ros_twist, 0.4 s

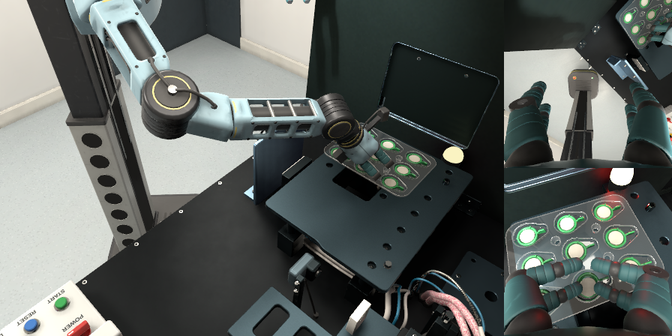R 622 -337 147, 56 26 -79, 42 -91 0, 8, tips 19 -14 107, 19 11 106, -19 15 108, -19 -15 108. L 453 -64 443, 0 0 -100, 0 -100 0, 112, tips 19 66 131, 19 -66 131, -19 -66 131, -19 66 131. Camera 329 -1003 786, 2 72 -70, 100 -3 -1

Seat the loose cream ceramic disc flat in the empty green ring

right_twist: {linear: {x: 0.000, y: -0.001, z: 0.008}, angular: {x: 0.00, y: 0.00, z: 0.00}}
right_gripper: {position: 0.008}
right_thumb: {thumb_x: 0.000, thumb_y: 0.000, thumb_z: 0.000}
right_index: {index_x: 0.000, index_y: 0.000, index_z: 0.000}
right_middle: {middle_x: 0.000, middle_y: 0.000, middle_z: 0.000}
right_ring: {ring_x: 0.000, ring_y: 0.000, ring_z: 0.000}
left_twist: {linear: {x: 0.000, y: 0.000, z: 0.000}, angular: {x: 0.00, y: 0.00, z: 0.00}}
left_gripper: {position: 0.112}
left_thumb: {thumb_x: 0.000, thumb_y: 0.000, thumb_z: 0.000}
left_index: {index_x: 0.000, index_y: 0.000, index_z: 0.000}
left_middle: {middle_x: 0.000, middle_y: 0.000, middle_z: 0.000}
left_ring: {ring_x: 0.000, ring_y: 0.000, ring_z: 0.000}
